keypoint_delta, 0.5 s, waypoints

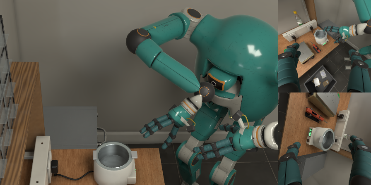R 140 1031 1000, -66 65 -38, -55 -76 -33, 126, tips 0 -75 145, 12 74 146, -12 74 146. L 282 856 841, -65 60 46, 60 5 80, 126, tips 0 75 145, 12 -74 147, -12 -74 147. Camera 1217, 5 64 77, 100 -8 0

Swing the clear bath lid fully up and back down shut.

done
